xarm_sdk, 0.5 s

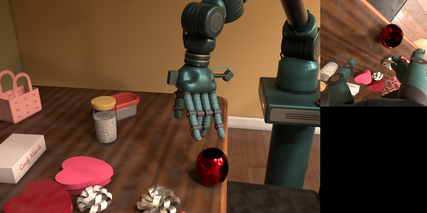R 393 590 149, 11 8 -99, -58 81 0, 91, tips 0 -56 145, 35 97 134, 12 54 146, -12 53 146, -35 102 129. Camera 316 1294 508, 19 -89 -41, -98 -20 -2
arm.set_servo_cartesian([393.0, 589.7, 149.3, 179.8, 7.5, -144.5])
arm.set_gripper_position(614)
arm.move_thumb(0.0, -55.8, 144.5)
arm.move_index(34.5, 97.3, 133.8)
arm.move_middle(11.5, 53.6, 146.5)
arm.move_ring(-11.5, 53.5, 146.4)
arm.move_little(-34.5, 102.4, 129.4)

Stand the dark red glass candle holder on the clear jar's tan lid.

arm.set_servo_cartesian([325.8, 620.5, 134.8, 180.0, 8.1, -144.5])
arm.set_gripper_position(621)
arm.move_thumb(0.0, -56.6, 144.4)
arm.move_index(34.5, 100.7, 130.6)
arm.move_middle(11.5, 54.0, 146.4)
arm.move_ring(-11.5, 53.8, 146.4)
arm.move_little(-34.5, 102.0, 129.8)
